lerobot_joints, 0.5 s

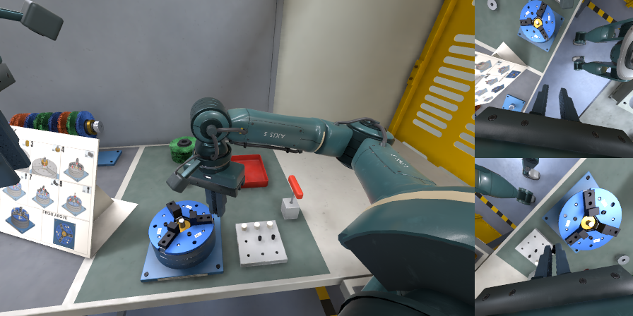R joints 73 54 -66 120 -93 104 -56, 387 -216 161, -1 0 -100, 87 49 -1, 9. L joints 131 18 -99 88 -51 95 -36, 399 31 380, 0 0 -100, -96 27 0, 22. Torso joints 424. Base. Head -37 34. Camera 100 -53 520, 66 -50 -57, -60 -80 0
{"right_j1.pos": 72.9, "right_j2.pos": 53.6, "right_j3.pos": -65.8, "right_j4.pos": 119.9, "right_j5.pos": -93.2, "right_j6.pos": 104.2, "right_j7.pos": -55.7, "right_grip.pos": 8, "left_j1.pos": 131.5, "left_j2.pos": 17.5, "left_j3.pos": -99.3, "left_j4.pos": 88.2, "left_j5.pos": -51.0, "left_j6.pos": 95.5, "left_j7.pos": -36.3, "left_grip.pos": 20, "t1.pos": 424.1, "forward.pos": 0.0, "left.pos": 0.0, "turn_left.pos": 0.0, "pan.pos": -37.1, "tilt.pos": 34.5}

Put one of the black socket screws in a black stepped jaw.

{"right_j1.pos": 78.5, "right_j2.pos": 34.0, "right_j3.pos": -75.3, "right_j4.pos": 105.3, "right_j5.pos": -96.6, "right_j6.pos": 100.3, "right_j7.pos": -50.4, "right_grip.pos": 0, "left_j1.pos": 131.4, "left_j2.pos": 17.5, "left_j3.pos": -99.3, "left_j4.pos": 88.4, "left_j5.pos": -51.1, "left_j6.pos": 95.3, "left_j7.pos": -36.1, "left_grip.pos": 20, "t1.pos": 425.2, "forward.pos": 0.1, "left.pos": -0.2, "turn_left.pos": 0.0, "pan.pos": -37.1, "tilt.pos": 34.5}
